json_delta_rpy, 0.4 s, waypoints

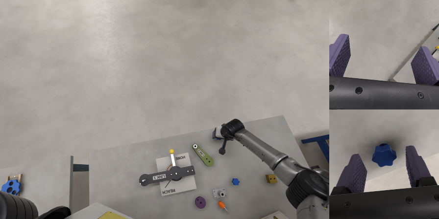R 481 -218 41, 0 0 -100, -17 98 0, 61. L 283 450 787, 76 -19 -62, -40 -89 -21, 94. Base. Head 20 69. Camera 213 19 898, 34 12 -93, 34 -94 0

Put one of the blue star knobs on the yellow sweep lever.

{"right": {"position": {"x": -0.8, "y": 0.4, "z": -22.4}, "rotation": {"roll": 0.0, "pitch": -0.1, "yaw": 0.0}, "grip": 0.35}, "left": {"position": {"x": 0.0, "y": 0.1, "z": 0.1}}, "base": {"forward": 0.1, "left": 0.1, "turn_left": 0.0}}
